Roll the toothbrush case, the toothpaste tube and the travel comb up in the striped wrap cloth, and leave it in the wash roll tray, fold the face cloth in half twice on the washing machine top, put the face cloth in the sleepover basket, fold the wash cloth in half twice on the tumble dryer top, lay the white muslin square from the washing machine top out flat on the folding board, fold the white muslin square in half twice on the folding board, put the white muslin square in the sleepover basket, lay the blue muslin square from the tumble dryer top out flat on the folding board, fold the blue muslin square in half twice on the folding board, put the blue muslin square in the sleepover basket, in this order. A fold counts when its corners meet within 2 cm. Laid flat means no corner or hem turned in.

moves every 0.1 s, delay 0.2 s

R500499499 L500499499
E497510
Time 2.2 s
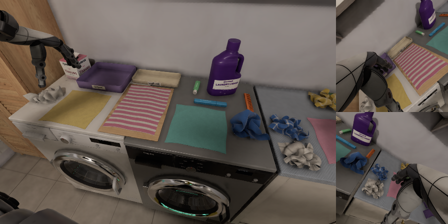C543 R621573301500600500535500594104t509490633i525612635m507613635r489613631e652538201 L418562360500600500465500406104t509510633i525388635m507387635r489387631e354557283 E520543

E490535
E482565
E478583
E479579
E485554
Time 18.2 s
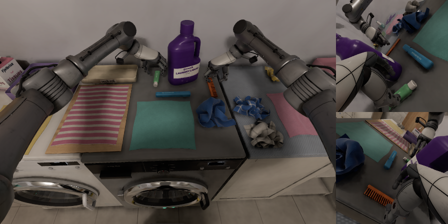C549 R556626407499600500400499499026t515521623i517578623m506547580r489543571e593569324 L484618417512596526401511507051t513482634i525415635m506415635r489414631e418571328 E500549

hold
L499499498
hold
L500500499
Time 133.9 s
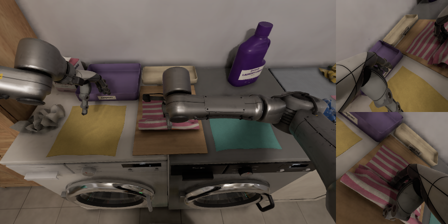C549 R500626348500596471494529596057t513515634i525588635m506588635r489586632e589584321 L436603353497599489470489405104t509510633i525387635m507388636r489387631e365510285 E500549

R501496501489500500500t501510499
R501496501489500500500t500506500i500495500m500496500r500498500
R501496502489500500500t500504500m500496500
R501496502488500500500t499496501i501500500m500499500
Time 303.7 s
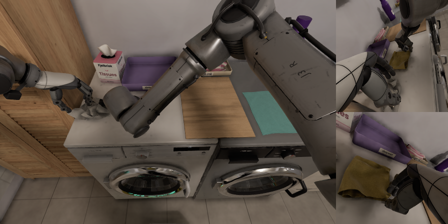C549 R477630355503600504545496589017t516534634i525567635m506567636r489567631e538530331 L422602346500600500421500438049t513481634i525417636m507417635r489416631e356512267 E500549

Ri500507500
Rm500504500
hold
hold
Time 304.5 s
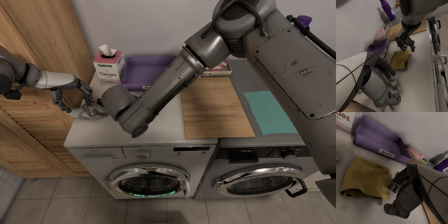C549 R476627354502600504545496589038t514524634i525578635m506578635r489578631e538529330 L422602346500600500421500438049t513481634i525417636m507417635r489416631e356512267 E500549

R514489505499486500500t499497500i500503500m500503500r500503500e523486501
R516490505499485501500m500501500
R516490504498484501500t500498500i500502500m500502500r500502500
R517491504498483500500
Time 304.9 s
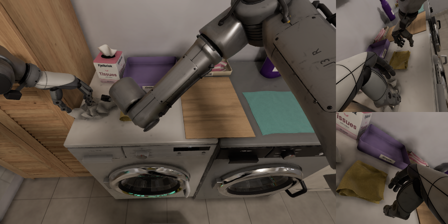C549 R480621356501600503530496595045t514520634i525581635m506581635r489582631e545523331 L422602346500600500421500438049t513481634i525417636m507417635r489416631e356512267 E500549

R516491505499484500500t500498500i500502500m500502500r500502500
R514492504499485501500i500501500
R510495502499490501500i500501500
hold
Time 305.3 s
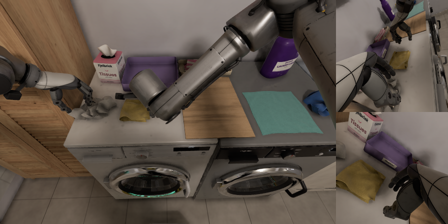C549 R486618358501600502506498600049t513519634i525583635m506583635r489584631e558518331 L422602346500600500421500438049t513481634i525417636m507417635r489416631e356512267 E500549

hold
hold
R495504499500508500500t500503500i500497500m500497500r500497500e483502501
R491509499501516500500t500505500i500498500m500499500r500494500
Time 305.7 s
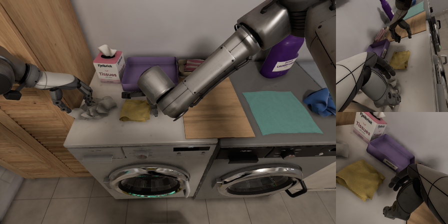C549 R488617358500600501500499600050t513518634i525584635m506584635r489584631e563518330 L422602346500600500421500438049t513481634i525417636m507417635r489416631e356512267 E500549

R488512499502520500500t500501500i500499500m500499500r500499500
R488512499502520499500t500503500i500497500m500497500r500498500
R488512499502519499500t501504500i500495500m500495500r500496500
R488511498502519499500t501506500i500494500m500494500r500494500
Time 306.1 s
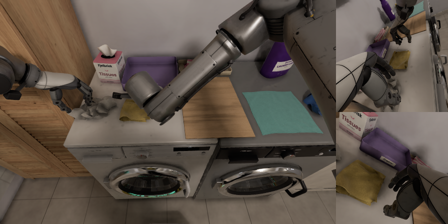C549 R484621359500600502522498598045t514521634i525582635m506582635r489581631e555520331 L422602346500600500421500438049t513481634i525417636m507417635r489416631e356512267 E500549

R489512498502519499500i500495500m500495500e467516498
R489511499501518500500t501503500i500495500m500495500r500496500e469515497
R493506499501511500500t501503500i500495500m500495500r500496500e481511498
Rt501503500
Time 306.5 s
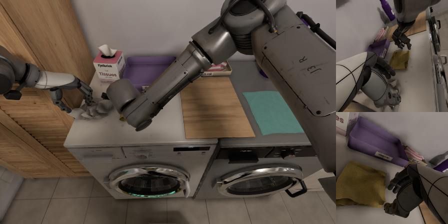C549 R479627359502600504548496588033t515526634i525575635m506575635r489575631e541527331 L422602346500600500421500438049t513481634i525417636m507417635r489416631e356512267 E500549

Rt500501500i500499500m500499500
Rt500507498i499496499m500498499
R501499499500500500500t500502500i500499500m500499500
Rt500503500i500498500m500499500
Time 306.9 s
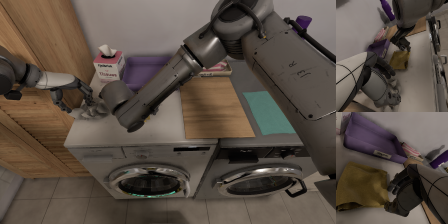C549 R478628359502600504554495584026t515529634i525571635m506571635r489572631e537530331 L422602346500600500421500438049t513481634i525417636m507417635r489416631e356512267 E500549

R501501499t500506499i500496499m500498499
R503505499t500499500i500501500m500501500
R503507499t499497501
R503508499i500504501
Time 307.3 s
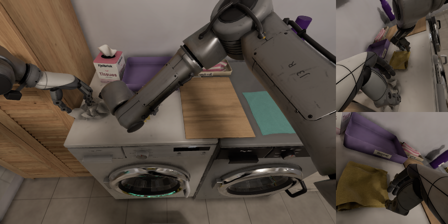C549 R478628359503600504554495584017t516535633i525567634m506569634r489572631e537530331 L422602346500600500421500438049t513481634i525417636m507417635r489416631e357512267 E500549

R503507499
hold
hold
hold
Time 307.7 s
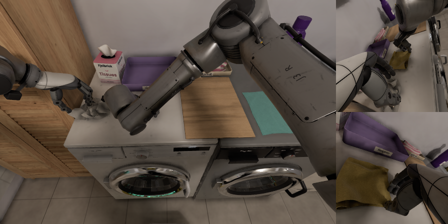C549 R479632358503600504554495584024t515531634i525570635m506571635r489572631e537532331 L422602346500600500421500438049t513481634i525417636m507417635r489416631e356512267 E500549

R501500499
R501501499
R501502499
R501503499
hold
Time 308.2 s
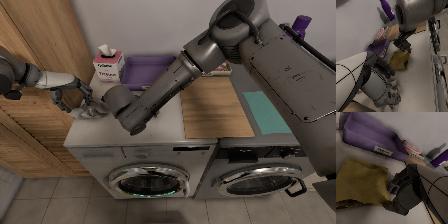C549 R479632359503600504554495584024t515531634i525571635m506571635r489572631e537533331 L422602346500600500421500438049t513481634i525417636m507417635r489416631e356512267 E500549

R501502499
hold
Rt500499500
R501501499
hold
Ri501500500
hold
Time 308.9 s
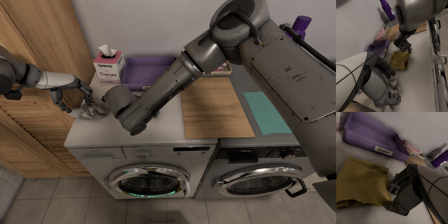C549 R478632359502600504554496584024t515531634i525571635m506571635r489572631e537533331 L422602346500600500421500438049t513481634i525417636m507417635r489416631e356512267 E500549

hold
R501501499500499500500
R500501499500496500500
R500502499500494500500
R500501499500493500500i499500500
R500501499500493500500r500497500
